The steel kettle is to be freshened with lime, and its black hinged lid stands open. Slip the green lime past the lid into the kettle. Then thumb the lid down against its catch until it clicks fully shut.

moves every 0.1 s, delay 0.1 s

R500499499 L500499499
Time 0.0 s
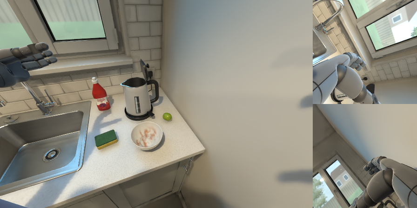C539 R547496268410486541543469585083t517489604i526592607m507592607e566548167 L430520329572486567557458430082t517511604i526408607m507408607e395542215 E526539

R500500499 L500500499
R500504498e503504499 L500504499e508509499
R499510498e506510498 L500510499e514518499
R500516499e507516498 L500516499e514524499
R500520499e504519499 L500520498e512525499
R500525499e502521497 L499524499e512526498
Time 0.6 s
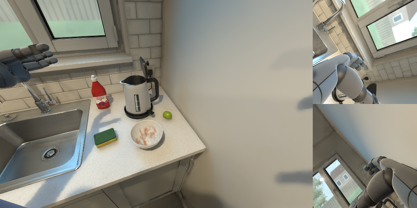C539 R547496268410486541543469585083t517489604i526592607m507592607e568548166 L430521329572486567557458430082t517511604i526408607m507408607e401545214 E526539

R500525499e501521497 L499524499e511525498
R500522499e502520498 L500522499e509524499
R499520499e502520499 L500520499e507523500
R499520499e502520499 L500519499e506522500
R500520499e502520499 L500520499e506522499
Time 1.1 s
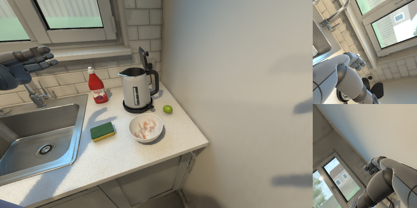C539 R546497268410486541543469585083t517489604i526592607m507592607e569548165 L430522329572486568557458430082t517511604i526408607m507408607e405546213 E526539

R500519499e502520499 L499519499e506522500
R500519498e502520499 L499519499e506522500
R499518498e503520500 L500518498e505522500
R500519499e503520500 L500519498e505522500
R500520499e503520500 L500520499e505522500
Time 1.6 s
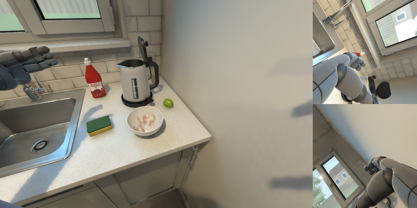C539 R546497268410486541543469585083t517489604i526592607m507592607e570546165 L429522329572486568557458430082t517511604i526408607m507408607e408546213 E526539

R500520499e502520500 L500519499e505522501
R499520499e502521499 L499520499e506522500
R499520499e502520499 L499520499e506522500
R500519499e502520500 L500520499e506522501
R500519499e502520500 L500519499e506522501
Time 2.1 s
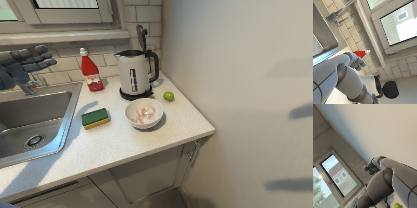C539 R546497267410486541543469585083t517489604i526592607m507592607e571545164 L429522328572486568557458430082t517511604i526408607m507408607e411546213 E526539

R500518499e503519499 L499519499e507522501
R499516498e505518500 L499516499e507522502
R499512498e508516501 L500511499e507521503
Re506509501 L500505498e507513503
Le505504501
